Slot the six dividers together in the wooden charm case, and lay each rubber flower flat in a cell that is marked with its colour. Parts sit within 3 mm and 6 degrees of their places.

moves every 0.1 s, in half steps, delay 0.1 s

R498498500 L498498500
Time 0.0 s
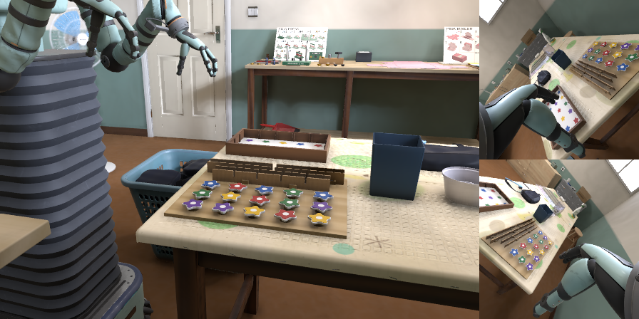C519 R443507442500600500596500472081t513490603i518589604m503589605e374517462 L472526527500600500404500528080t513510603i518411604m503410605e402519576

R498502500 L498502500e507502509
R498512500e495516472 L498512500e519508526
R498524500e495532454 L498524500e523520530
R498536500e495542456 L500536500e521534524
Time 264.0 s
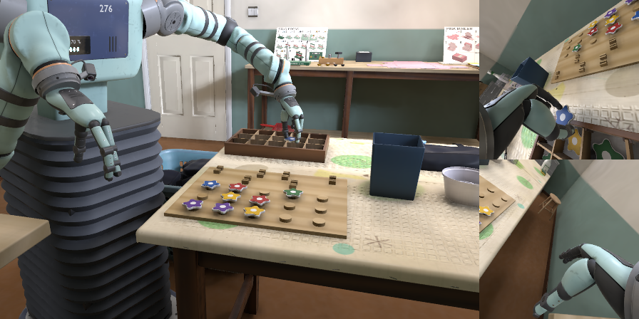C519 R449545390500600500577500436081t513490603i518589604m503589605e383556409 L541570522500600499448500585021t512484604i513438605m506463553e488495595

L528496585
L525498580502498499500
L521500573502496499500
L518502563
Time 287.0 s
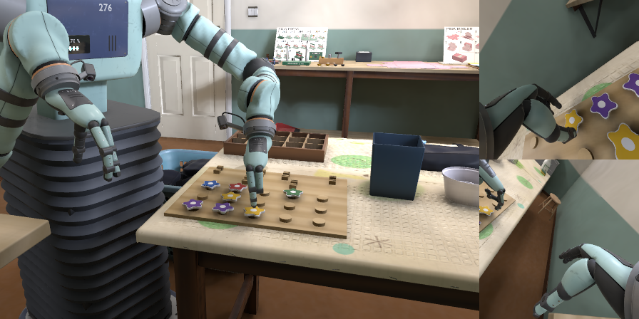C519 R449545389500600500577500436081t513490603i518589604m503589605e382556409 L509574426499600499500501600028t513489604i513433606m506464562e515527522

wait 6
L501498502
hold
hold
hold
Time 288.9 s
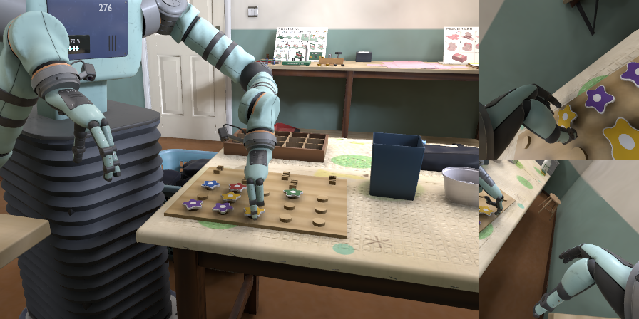C519 R449545389500600500577500436081t513490603i518589604m503589605e382556409 L510581426500600500500500600030t513490604i513431606m506464562e514529522

hold
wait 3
L497494502
hold
hold
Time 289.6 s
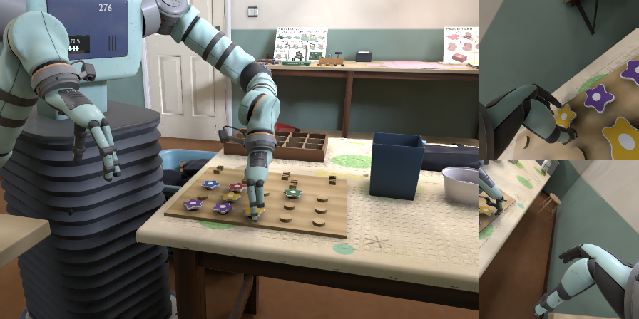C519 R449545389500600500577500436081t513490603i518589604m503589605e382556409 L510581425500600500500500600030t513490604i513431606m506464562e513529522

L498496501
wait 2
Lt500497500i500503500
Lt500494500i500505500
hold
Lt500495500i500506500
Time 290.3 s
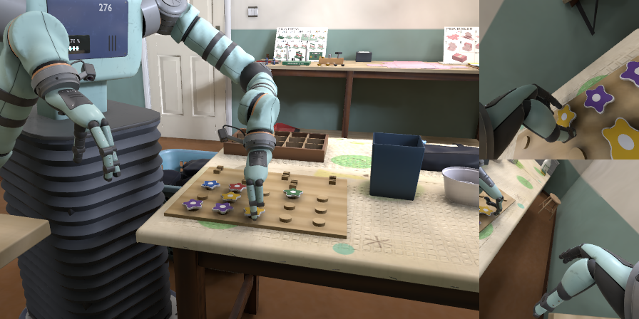C519 R449545389500600500577500436081t513490603i518589604m503589605e382556409 L510581425500600500500500600024t513486604i513435606m506464562e513529522

Lt499500500i500503500
Lt500496500i501506499m500500499
Lm500500497
Lt501494499i501506499
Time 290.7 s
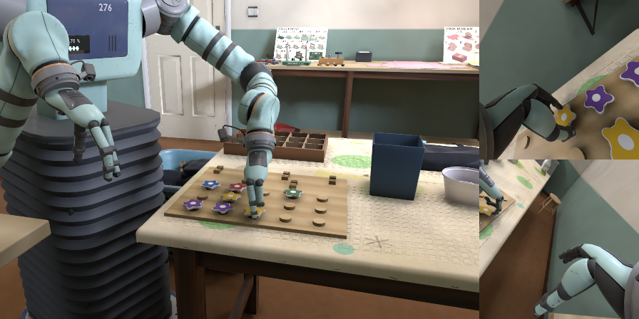C519 R449545389500600500577500436081t513490603i518589604m503589605e382556409 L510581425500600500500500600023t513486605i513438605m506464561e513529522

Lt500493499m500500497
Lt501493499m500500497
Li500506499
L498496501m500500498
L498492501
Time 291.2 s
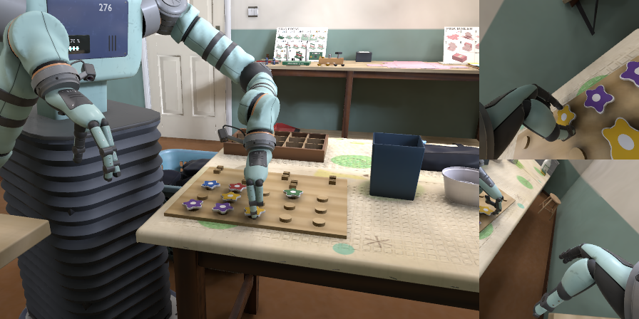C519 R449545389500600500577500436081t513490603i518589604m503589605e382556409 L510581425500600500500500600022t513486604i513438605m506464557e513529522

L498486501m500499499
L499480503m500499499
L501474506t500493499
L503470517500498500500i501507499m500500499
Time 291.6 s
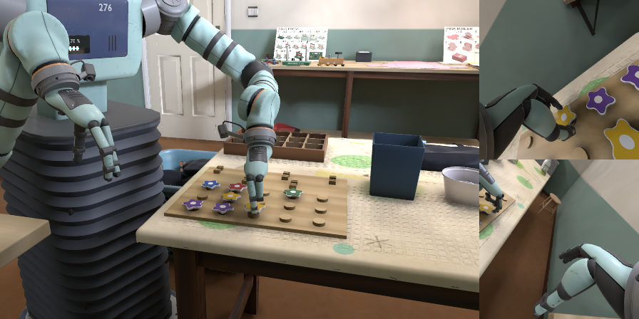C519 R449545389500600500577500436081t513490603i518589604m503589605e382556409 L510577426500600500500500600023t513485604i513438605m506463556e515528523

L504468530500496500500
L504470544500494500500
L508472555500494500500t501492499i501508499m500500499
L511482567503492501500t501491499i501509499m500500498
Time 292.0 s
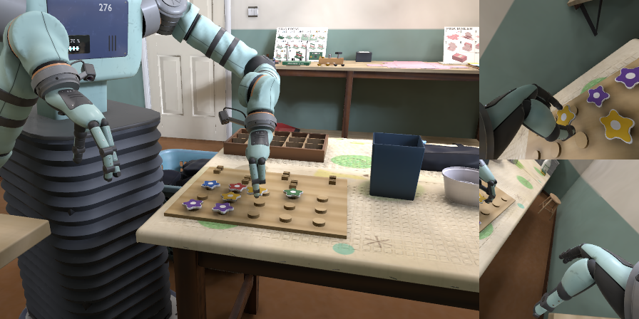C519 R449545389500600500577500436081t513490603i518589604m503589605e382556409 L512571435501600499496501600022t513485604i513438605m506463555e517524532

L512492578503490501500
L516496585500490500500
L521498589500488500500m500499499
L521498589500488500500
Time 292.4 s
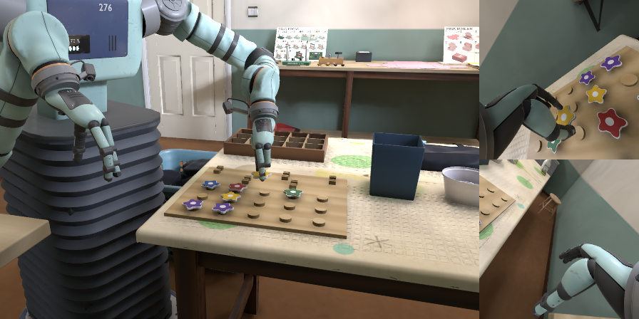C519 R449545389500600500577500436081t513490603i518589604m503589605e382556409 L516570453500600500488500599022t513485605i513438606m506463553e516519550

L518498589500490500500
L516498585501490502500
L515498583501488502500
L515498586502488499500
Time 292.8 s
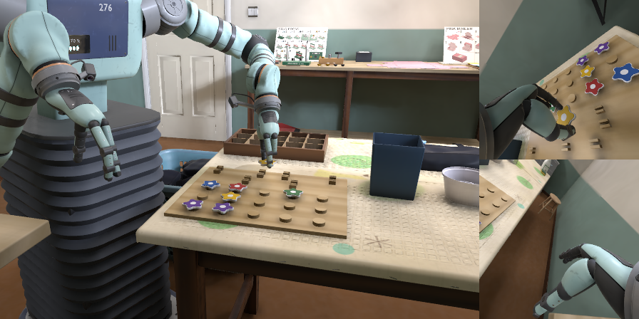C519 R449545390500600500577500436081t513490603i518589604m503589605e382556409 L520570473500600499479501598022t513485605i513438606m506462553e512510567

L514498589502488499500
L516498588500488500500
L518498584500490500500
L516500585501490502500
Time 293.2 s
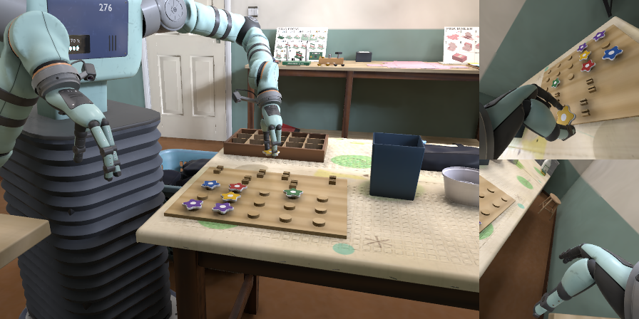C519 R449545390500600500577500436081t513490603i518589604m503589605e382556409 L524570492500600499471501596022t513485605i513438606m506462553e507494580

L516500588503488501500
L516498588502488499500
L516498585500488500500
L515498579500488500500t501490498i500509498
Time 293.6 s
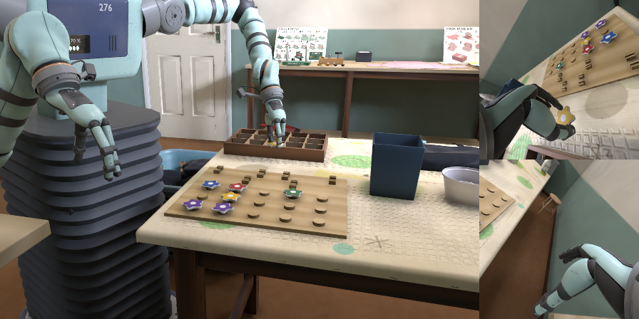C519 R449545390500600500577500436081t513490603i518589604m503589605e382556409 L528571511500600500462500593021t513484605i513439606m506462553e502477584

L512496574502490499500
L510496570502492499500
L510496570500492500500
L512496569500490500500
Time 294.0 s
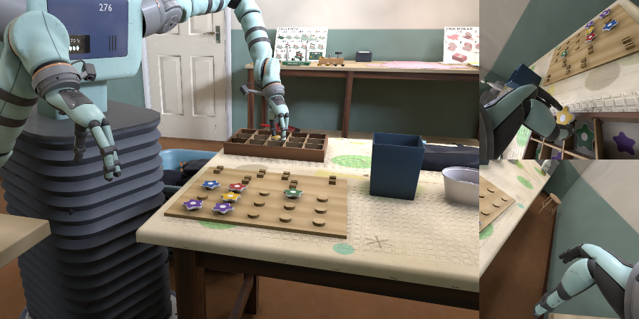C519 R449545390500600500577500436081t513490603i518589604m503589605e382556409 L532570527500600499456501590021t514484604i512439605m506462553e498469586

L511494560502492499500
L507494549502494499500e476498518
L504494544500494500500
L508494546502494499500t500492499
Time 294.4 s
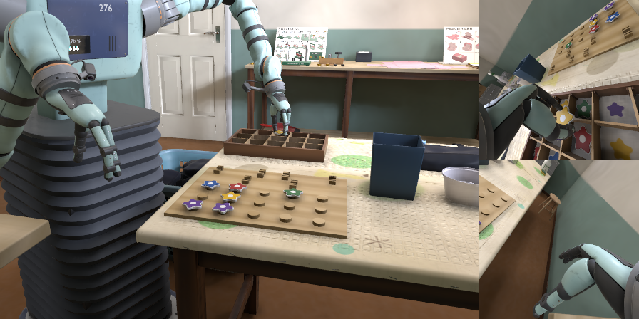C519 R449545389500600500577500436081t513490603i518589604m503589605e383556409 L534570538500600499451501587021t514484604i512439605m506462553e493468590

L507496556503492501500
L509500564503490501500
L508504558500492500500
L508504546500494500500
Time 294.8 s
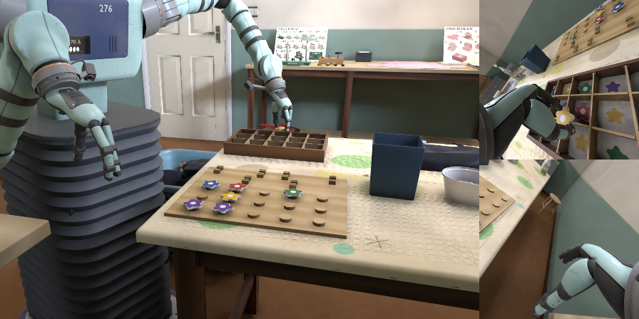C519 R449545390500600500577500436081t513490603i518589604m503589605e383556409 L536571551500600500446500584021t514484604i512439605m506462553e486471596

L506502531
L501502518502498499500
hold
hold
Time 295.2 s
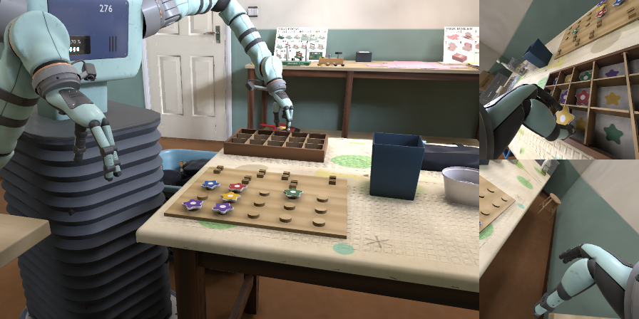C519 R449545390500600500577500436081t513490603i518589604m503589605e383556409 L537572556500600500444500583021t514484604i512439605m506462553e484472597

L498496501t499491499
hold
hold
L497496499
hold
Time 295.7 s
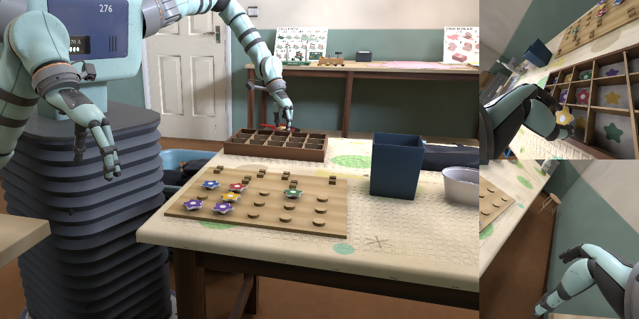C519 R449545390500600500577500436081t513490603i518589604m503589605e383556409 L537572556500600500444500583021t512484605i512439605m506462553e484472597

hold
L496496498
hold
hold
L496498500498496501500
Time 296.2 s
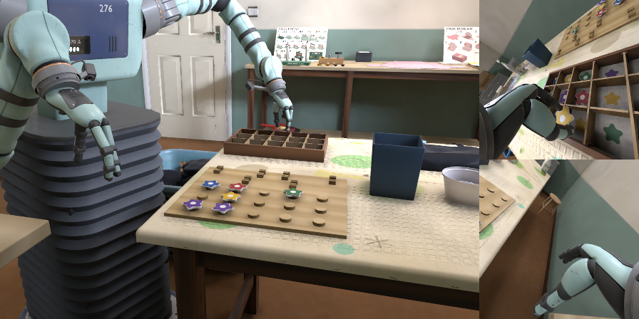C519 R449545390500600500577500436081t513490603i518589604m503589605e383556409 L537572556500600500444500583021t512484605i512439605m506462553e484472597

L493502500498492504500
L490504499499490505500
L490504499500490504500
L493506500499494503500
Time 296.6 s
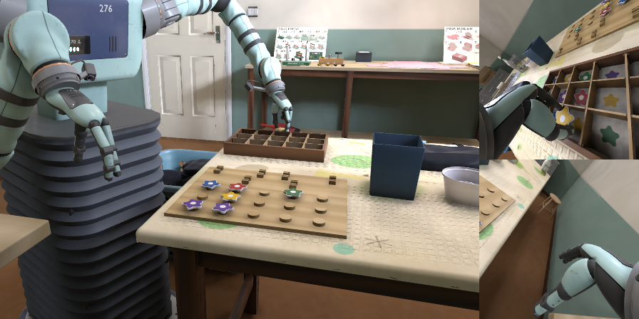C519 R449545390500600500577500436081t513490603i518589604m503589605e383556409 L536573555497600499440499580021t512484605i512439605m506462553e484472597

L496508500
hold
hold
L497496499
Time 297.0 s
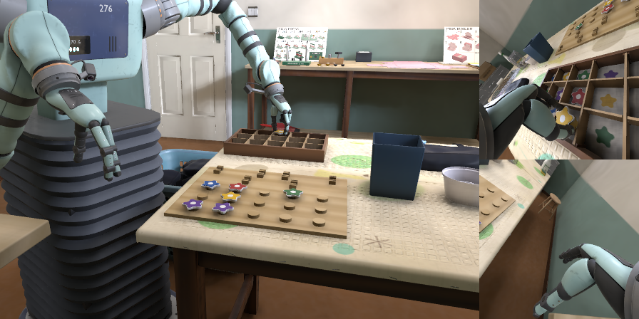C519 R449545390500600500577500436081t513490603i518589604m503589605e383556409 L535575555496600499438499579021t512484605i512439605m506462553e485473597

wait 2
Lt500493499i501507499
Lt500498500i500502500
Lt500501500i500499500
Lt500501500i500499500
Lt500502500i500498500
Lt500502500i500498500
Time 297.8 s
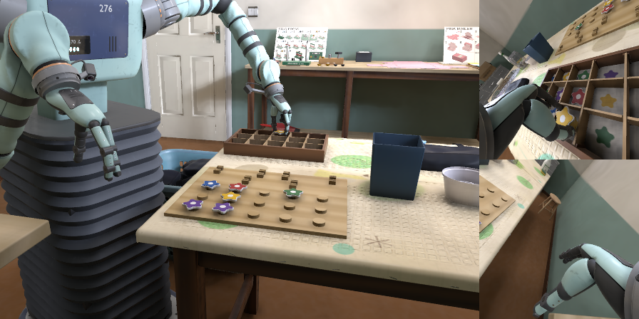C519 R449545390500600500577500436081t513490603i518589604m503589605e383556409 L535575555496600499438499579024t512486605i512437606m506462553e485473597

Lt500504500i500497500
Lt500502500i500497500m500501503
Lm500500505
Li501499500m500500505
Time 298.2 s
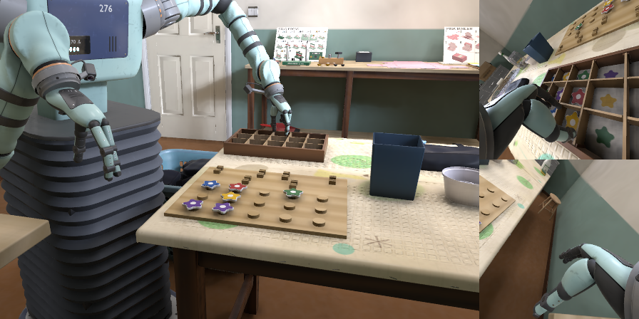C519 R449545390500600500577500436081t513490603i518589604m503589605e383556409 L535575555496600499438499579028t512489605i512434606m506462554e485473597

Lm500500505
Lm500501504
Lm500501504
hold
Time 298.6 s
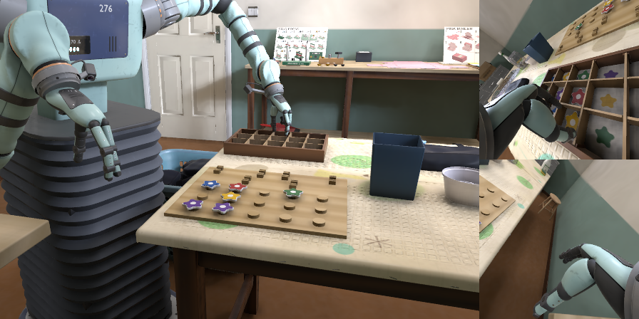C519 R449545390500600500577500436081t513490603i518589604m503589605e383556409 L535575555496600499438499579028t512489605i513433606m506463562e485473597

hold
hold
L498488501
L497480499
L496478493e494490501
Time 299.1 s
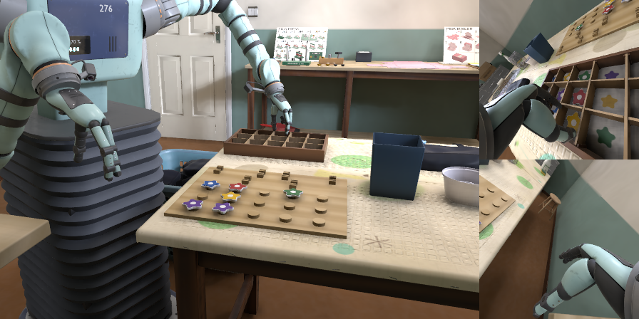C519 R449545390500600500577500436081t513490603i518589604m503589605e383556409 L535573555496600498438499579028t512489605i513433606m506463562e484472597

L497480486501502497500
L496486472501504497500
L495492455500508500500
L497496442500510500500
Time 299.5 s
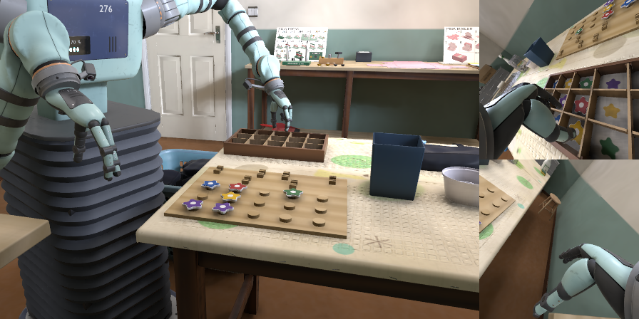C519 R449545390500600500577500436081t513490603i518589604m503589605e383556409 L535571549497600499441499581028t512489605i513433606m506463562e486470595

L497498435500510500500
L497496423499512498500
L495496420499512498500
L496496440500508500500
